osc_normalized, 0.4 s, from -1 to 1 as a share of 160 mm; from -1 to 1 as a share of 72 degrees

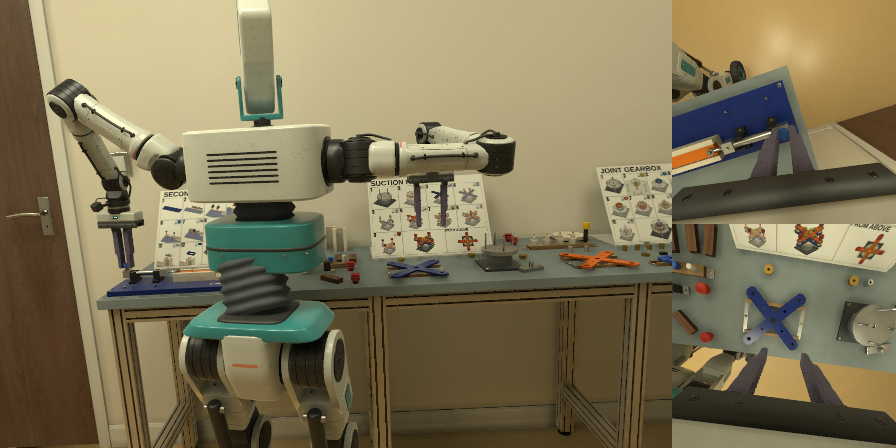R 369 -384 168, 0 0 -100, 23 -97 0, 60. L 203 546 75, 1 1 -100, -6 100 1, 18. Base. Camera -1052 -458 434, 95 24 -18, 24 -97 -5

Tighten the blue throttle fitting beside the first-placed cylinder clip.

[0.000, 0.000, 0.000, 0.000, 0.000, 0.000, 0.06, 0.000, 0.000, 0.000, 0.000, 0.000, -0.480, 0.79, 0.000, 0.000, 0.000]
